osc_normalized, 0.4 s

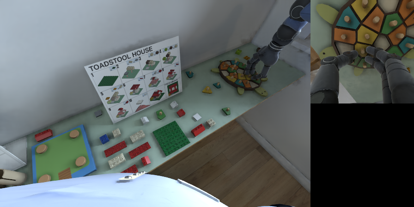R 853 -415 46, 5 1 -100, 95 32 5, 20, tips 0 -23 176, 15 20 178, -15 19 178. Base. Camera 127 10 614, 56 13 -82, 22 -97 -1

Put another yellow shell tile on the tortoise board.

[-0.002, 0.000, 0.025, 0.000, 0.000, 0.000, 0.72, 0.000, 0.012, 0.010, 0.000, 0.000, 0.000, 0.000, 0.000, 0.000, 0.000, 0.000, 0.000]
